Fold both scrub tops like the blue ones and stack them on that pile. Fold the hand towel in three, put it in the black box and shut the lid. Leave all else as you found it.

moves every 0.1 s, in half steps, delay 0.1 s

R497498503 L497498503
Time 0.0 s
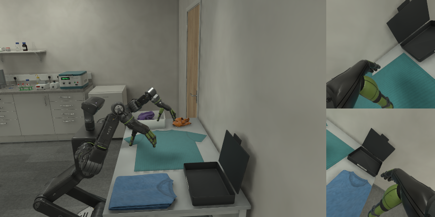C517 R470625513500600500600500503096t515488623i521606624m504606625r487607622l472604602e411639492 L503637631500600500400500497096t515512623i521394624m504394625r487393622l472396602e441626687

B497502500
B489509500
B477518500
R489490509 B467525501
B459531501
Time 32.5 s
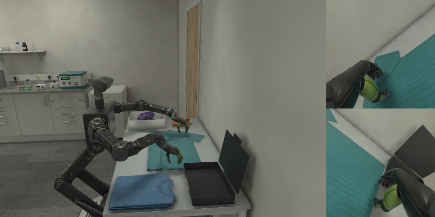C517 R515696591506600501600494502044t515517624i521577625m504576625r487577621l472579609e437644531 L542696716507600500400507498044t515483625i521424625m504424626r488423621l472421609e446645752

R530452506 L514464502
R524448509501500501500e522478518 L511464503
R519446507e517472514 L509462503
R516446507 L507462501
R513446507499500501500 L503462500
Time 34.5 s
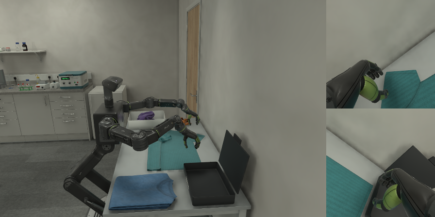C517 R546672595503600500600497502044t515517624i521577625m504576625r487577621l472579609e463634539 L568679717507600500400507497044t515483625i521424625m504424626r488423621l472421609e466638748

B523500500
B510500500
hold
hold
hold
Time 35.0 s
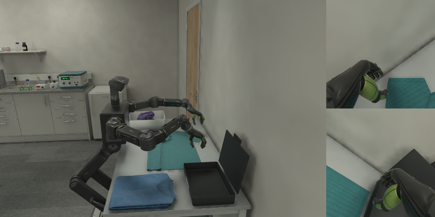C517 R553671595503600500600497502044t515517624i521577625m504576625r487577621l472579609e473634539 L575678717508600500400508497044t515483625i521424625m504424626r488423621l472421609e477637750

hold
hold
hold
hold
hold
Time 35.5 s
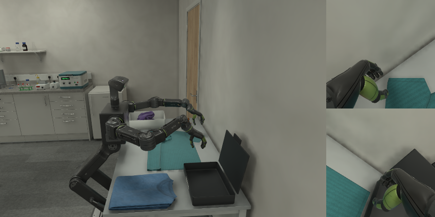C517 R554671595503600500600497502044t515517624i521577625m504576625r487577621l472579609e474634540 L575679717507600500400507497044t515483625i521424625m504424626r488423621l472421609e477637749

hold
R504510507 L509508503
R512524514 L518520504500500503500
R518540522 L528534505
R518550525 L534542508500500503500
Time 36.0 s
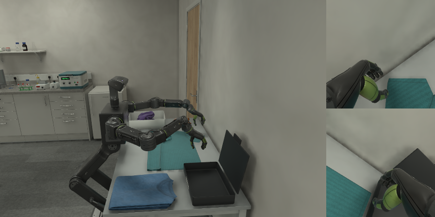C517 R555675597503600500600497502044t515517624i521577625m504576625r487577621l472579609e475635541 L578681718506600500400506498044t515483625i521424625m504424626r488423621l472421609e478638747

R515560519500500500500 L529546508502500504500
R510564512 L520546505
R506566508 L511550503501500501500
R502566507e506526511 L507550501
R499566504 L506552500
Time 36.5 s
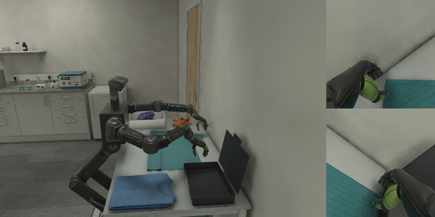C517 R559692601503600500600497502044t515517624i521577625m504576625r487577621l472579609e478642545 L584695719503600500400503498044t515483625i521424625m504424626r488423621l472421609e484643737

R499562501 L504548501500500500500
R497550500 L501538501
R497536500 L499524501
R497518500 L497512500
hold
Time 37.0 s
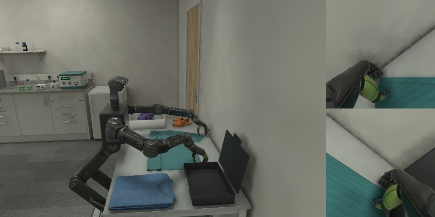C517 R559706601503600500600497502044t515517624i521577625m504576625r487577621l472579609e478649547 L586706719503600500400503498044t515483625i521424625m504424626r488423621l472421609e485649731

hold
hold
hold
hold
R499496501
L496496499
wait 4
R497502500 L497500500
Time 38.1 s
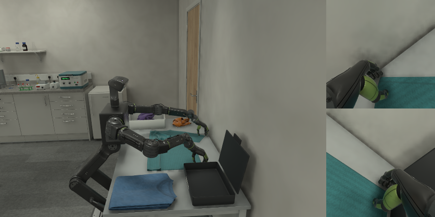C517 R559706601503600500600497502044t515517624i521577625m504576625r487577621l472579609e478649547 L586706719503600500400503498044t515483625i521424625m504424626r488423621l472421609e485649731

R497504500 L497504500
R497504500 L497504500
R499504501 L497504500
R499504501 L496504499
R499504499 L496504499
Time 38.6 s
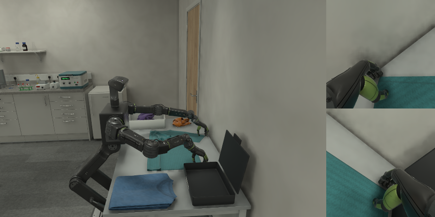C517 R559707602503600500600497502044t515517624i521577625m504576625r487577621l472579609e478650547 L586707720503600500400503498044t515483625i521424625m504424626r488423621l472421609e485650730

R499506499 L497506500
Rt501501500
hold
hold
Rt501504500i500497500m500497500r500497500l500496500 Lt501496500i500504500m500504500r500503500l501505500
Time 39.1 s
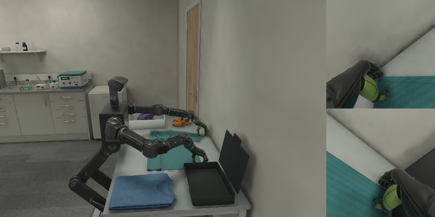C517 R559708601503600500600497502044t515517624i521577625m504576625r487577621l472579609e478650547 L586707719503600500400503498044t515482624i521424625m504424626r488423621l472421609e485650730

Rt500505500i500496500m500496500r500495500l500495500 Lt501495500i500505500m500506500r500505500l501506500
Ri500496500m500496500l500495500 Li500505500l500506500
Ri500496500m500496500r500495500l500495500 L497506500t500495500i500505500m500506500r500505500l500505500
Rt500504500i500496500m500496500r500495500l500495500 Lt500495500i500505500m500506500r500504500l500505500
Ri500496500m500496500r500495500l500495500 Li500505500m500506500r500504500l500505500
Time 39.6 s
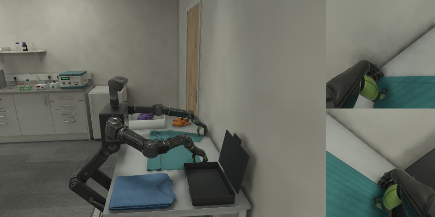C517 R559708602503600500600497502037t514519624i521571625m504571625r487571621l472572609e478650547 L586707719503600500400503498034t514480625i521430625m504431626r488429621l472428609e485650730

Rt501499500i500496500m500496500r500495500l500495500 Lt501495500i500505500m500506500r500504500l500505500
Ri500496500m500496500r500495500l500495500 Lt501494500i500505500m500506500r500504500l500505500
Ri500496500m500496500r500495500l500495500 Lt501494500i500505500m500506500r500504500l500505500
Ri500496500m500496500r500495500l500495500 Lt501493500i500505500m500506500r500504500l500505500
R497506500i500496500m500496500r500495500l500495500 Lt501493500i500505500m500506500r500504500l500505500
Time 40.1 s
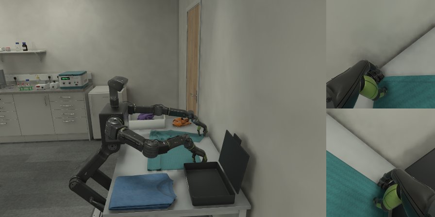C517 R559708601503600500600497502031t515519624i521565625m504565625r487563621l472565609e478650547 L586707719503600500400503498021t514475625i521438626m504440626r488435621l472436609e485650730

Ri500496500m500496500r500495500l500495500 Lt501493500i500505500m500506500r500504500l500505500
Ri500496500m500496500r500495500l500495500 Lt501492500i500506500m500506500r500504500l500505500
Ri500496500m500496500r500495500l500495500 Lt500492499i500506499m500506499r500504500l500505500
Ri500496500m500496500r500495500l500495500 L499504501t500492499i500506499m500507499r500504500l500505500
Ri500496500m500496500r500495500l501495500 Lt500492499i500506499r500504500l500505500
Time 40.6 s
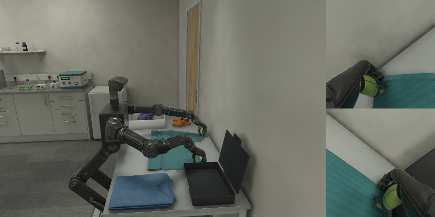C517 R559708602503600500600497502025t515519624i521559625m504559625r487555622l472557609e478650547 L586707719503600500400503498005t515467625i521446625m504449626r488441621l472444609e485650730

Ri500496500m500496500r500495500l501495500 Li500504500r500504500l500505500
Ri500495500m500495500r500495500l500495500 L496506502t501498500i500504500r500505500l501505500
Ri500495500m500495500r500495500l500496500 Li500504499r500505500
Ri500495500m500495500 Lt501491498i499502499m501503499r500507500
Ri500495499m500495500 Lt501487496i499504498m501505498l500501500
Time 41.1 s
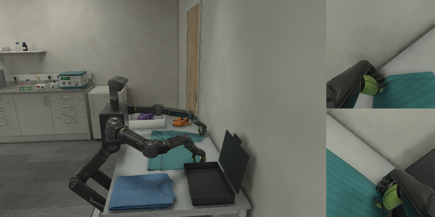C517 R559708602503600500600497502019t515519624i521554625m504553625r487549622l472550609e478650547 L586707719503600500400503498000t515466625i522450626m503451626r488447622l473450609e485650730

Ri500495499m500495500 Lt502484495i499505498
Rt501510499i500497499m500499499 Lt502480493i499509497m501506497
Rt502524495i499491496m500497497 L499504501t504469487i498515493m501510495
Rt504537489i498485493m501493496 Lt506460479i497521490m501513493
Rt504538484i498482491m501491495 Lt506459478i498521489
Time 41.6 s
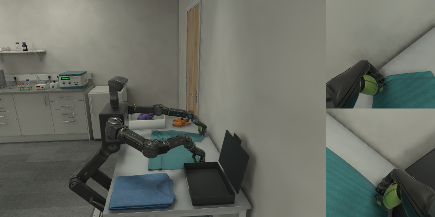C517 R559708602503600500600497502001t515531623i521546624m504547623r487547622l472549609e478650547 L586708719503600500400503498000t514463625i521449626m503452626r488453622l472451609e485650730

R499502499t504533485m501491496 Lm502512493
Rt504534484i497480489m500491495
Rm500491496
Rt505535484
hold
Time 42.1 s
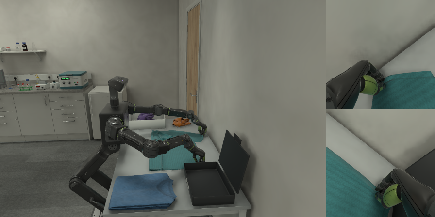C517 R559708602503600500600497502000t515533623i521547624m504545624r487547622l472549609e478650547 L586708719503600500400503498000t514462625i521449626m504452626r488453622l472451609e485650730

hold
R497496497t505535483 L496492502
R497490497 L496482502
R497478497 L493466502499498499500
R496468499 L490454502
R494464497 L489446503500500497500
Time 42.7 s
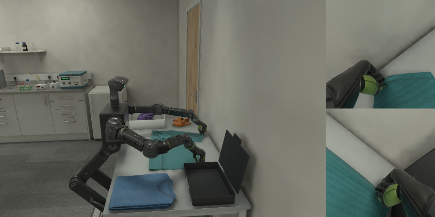C517 R559706601503600500600497502000t515534623i521548625m505545625r487547622l472549609e478649547 L586705719503600500400503497000t514462625i521449626m504452626r488453622l472451609e485648732

R494468497 L490448502500500497500
R497474497500502500500 L493456499500500497500
R499482499 L493470499
R497490500 L496482499
hold
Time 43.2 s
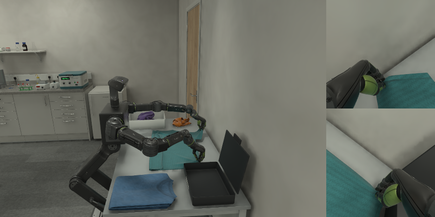C517 R559699601503600500600497501000t515534623i521548625m505545625r487547622l472549609e478647546 L584693720505600500400505497000t514462625i521449626m504452626r488453622l472451609e483643738

L497498500
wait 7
L497498500
hold
R497494500 L494490500
R494490500500500497500 L490476502
R492486500 L483460503500500497500
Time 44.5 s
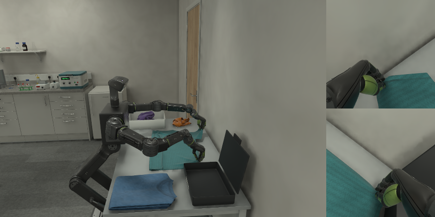C517 R558699601503600500600497501000t515534623i521548625m505545625r487547622l472549609e478647545 L584692720505600500400505497000t514462625i521449626m504452626r488453622l472451609e483643739

R487484499501500496500 L476448502500500494500
R486482500500498494500 L469440501
R484482499500498494500 L465442500500500497500
R484484499 L462444500500500497500
R483488500500500497500 L458450498500500497500
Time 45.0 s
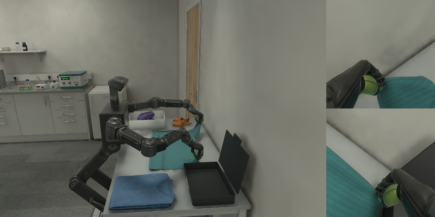C517 R556695601507600500600493502000t515534623i521548625m505545625r487547622l472549609e476646543 L578679720508600500400508497000t514462625i521449626m504452626r488453622l472451609e478638748

R483488500500500497500 L455452498
R482488499501500496500 L450456497
R484490499 L456462497
R486494498500500497500 L466472495500502500500
R492496500 L480482498
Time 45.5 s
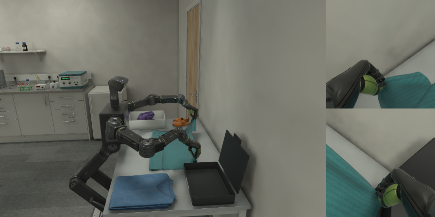C517 R552692601510599501599490502000t515534623i521548625m505545625r487547622l472549609e473645540 L566668720510599500401510497000t514462625i521449626m504452626r488453622l472451609e470633757

L492492500500500500500
L497498500
hold
hold
hold
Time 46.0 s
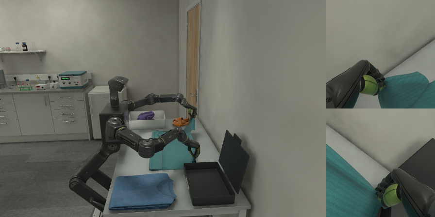C517 R551692601511599501599489502000t515534623i521548625m505545625r487547622l472549609e473645539 L564666719510599500401510497000t514462625i521449626m504452626r488453622l472451609e469632758

B493500500
B478500500
B463500500
B453500500
B452500500
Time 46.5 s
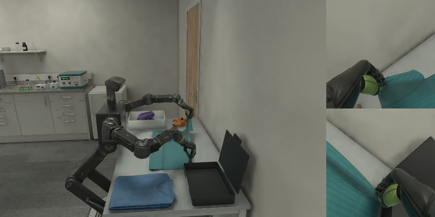C517 R541692601511599501599489502000t515534623i521548625m505545625r487547622l472549609e464645539 L554666719510599500401510497000t514462625i521449626m504452626r488453622l472451609e460632758

B459500500
B474500500
hold
hold
hold
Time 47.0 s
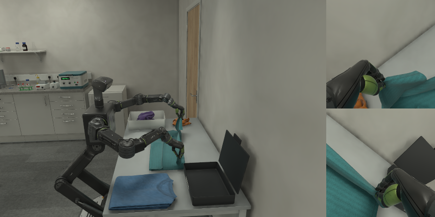C517 R525692600511599501599489502000t515534623i521548625m505545625r487547622l472549609e447645539 L537665719511599500401511497000t514462625i521449626m504452626r488453622l472451609e443633757

hold
hold
hold
hold
R501500499
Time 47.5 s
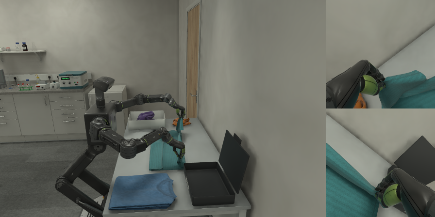C517 R525692600511599501599489502000t515534623i521548625m505545625r487547622l472549609e447645538 L538665719511599500401511497000t514462625i521449626m504452626r488453621l472451609e444632758

hold
hold
hold
hold
hold
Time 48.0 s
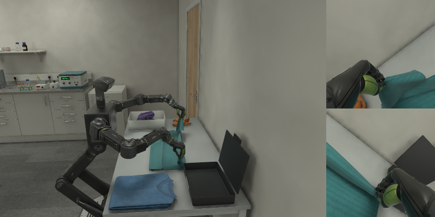C517 R526692600511599501599489502000t515534623i521548625m505545625r487547622l472549609e447645538 L538666719510599500401510497000t514462625i521449626m504452626r488453622l472451609e444632757

hold
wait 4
L496496499
R497498500500500497500 L483494498
R496498499500500494500 L469492498500500497500
R493498499500500494500 L449492499500500494500
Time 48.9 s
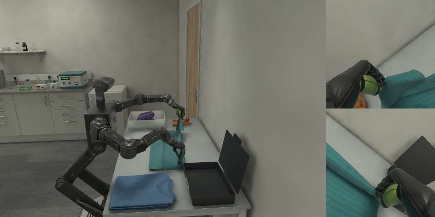C517 R526692600512599501599488502000t515534623i521548625m505545625r487547622l472549609e447645538 L536665718511599500401511497000t514462625i521449626m504452626r488453621l472451609e443632758

R491498497500500492500 L432494496500500494500
R490500499500500489500 L426496496500500494500
R491504497500502489500 L429498496500500494500
R491506497501500490500 L432506496500500494500
R490506499501500490500 L433514498500500494500
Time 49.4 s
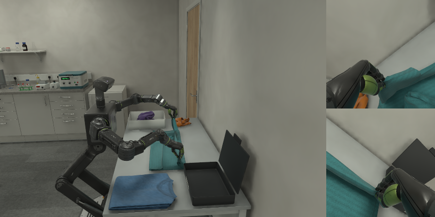C517 R524693600520598500598480502000t515534623i521548625m505545625r487547622l472549609e445647536 L519665718517599500401517497000t514462625i521448626m504452626r488453621l472451609e432633768

R490506499501500490500 L438526499500500494500
R490508499500500492500 L443536499
R489508500500500492500 L448544497500502497500
R489510500501500490500 L449546499500502497500
R490508499501500490500 L449548499500500497500
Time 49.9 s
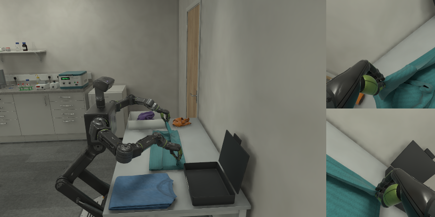C517 R522695600529596501596471502000t515534623i521548625m505545625r487547622l472549609e442650534 L504674717522598500402522498000t514462625i521448626m504451626r488453621l472451609e420637774

R490510499500500492500 L450548497501500496500
R490512499500500492500 L455550498501500496500
R490516499500500492500 L458554501500500497500
R490518499501500490500 L463560498498500496500
R489518500500500489500 L470562497
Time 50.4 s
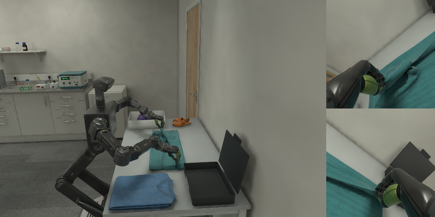C517 R520699599537593501593463502000t515534623i521548625m505545625r487547622l472549609e439653533 L492688717525597501403525497000t514462625i521448626m504451626r488453622l472451609e410641778

R490516499500500492500 L480550498500500497500
R493512499501500493500 L487536499
R496506499 L493518499
hold
hold
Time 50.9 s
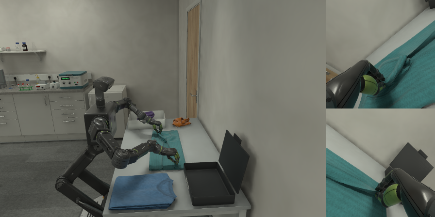C517 R519702599542591501591458502000t515534623i521548625m505545625r487547622l472549609e437657532 L489699717527596500404527497000t514462625i521448626m504451626r488453621l472451609e408645778

hold
hold
R499498499
L497498500
R499498499
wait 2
R499498499499500507500t504534484i497479489 L497496500t506462479
R497498500498500517500t503524491i499490495m499500498r500508501l498507501 L496494502500500503500t504474487i499512494m500503496r499493501l498493501
R494498500498500526500t500501499i500511501m499515501r499521502l498519501e519474507 L493494502500500506500t501500498i500491500m500485501r499483501l498483502
